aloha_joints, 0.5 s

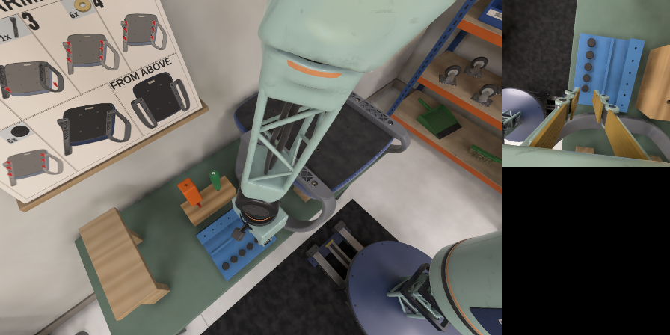R joints 55 56 117 -4 7 129, 410 -549 86, -1 0 -100, -1 -100 0, 36. Torso joints 155. Base. Camera 544 -409 841, -31 -39 -87, -78 63 -1
[0.961, 0.984, 2.033, -0.068, 0.130, 2.254, 0.20, 0.155, 0.000, 0.000, 0.000]

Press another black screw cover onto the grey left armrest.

[0.954, 1.026, 2.028, 0.000, 0.085, 2.195, 0.20, 0.155, 0.000, 0.000, 0.000]
